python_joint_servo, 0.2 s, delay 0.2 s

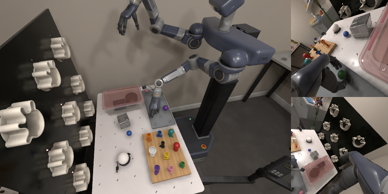R joints 23 110 -35 56 72 -109 3, 552 -152 571, 0 0 -100, 85 52 0, 96, tips 15 -12 123, 21 106 124, 4 106 125, -13 107 122, -28 104 102. L joints -78 70 108 80 -111 -53 76, 461 85 33, 0 0 -100, -42 -91 0, 43, tips 15 -19 124, 23 -77 125, 6 -77 125, -10 -40 65, -21 -39 59. Torso joints 617. Base. Camera 605 750 881, -10 -70 -70, -99 17 -3
right.servo_j([0.401, 1.926, -0.606, 0.978, 1.264, -1.910, 0.046])
right.gripper.move(0.096)
right.move_thumb(0.015, -0.012, 0.123)
right.move_index(0.021, 0.106, 0.124)
right.move_middle(0.004, 0.106, 0.125)
right.move_ring(-0.013, 0.107, 0.122)
right.move_little(-0.028, 0.104, 0.102)
left.servo_j([-1.367, 1.222, 1.894, 1.402, -1.935, -0.933, 1.323])
left.gripper.move(0.043)
left.move_thumb(0.015, -0.019, 0.124)
left.move_index(0.023, -0.077, 0.125)
left.move_middle(0.006, -0.077, 0.125)
left.move_ring(-0.010, -0.040, 0.065)
left.move_little(-0.021, -0.039, 0.059)
torso.move(0.617)
base.move(0.000, 0.000, 0.000)

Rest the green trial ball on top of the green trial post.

right.servo_j([0.402, 1.925, -0.606, 0.979, 1.264, -1.910, 0.046])
left.servo_j([-1.358, 1.215, 1.915, 1.381, -1.950, -0.913, 1.346])
left.gripper.move(0.044)
left.move_thumb(0.015, -0.018, 0.124)
left.move_index(0.024, -0.076, 0.125)
left.move_middle(0.006, -0.076, 0.125)
left.move_ring(-0.010, -0.040, 0.066)
left.move_little(-0.021, -0.039, 0.060)
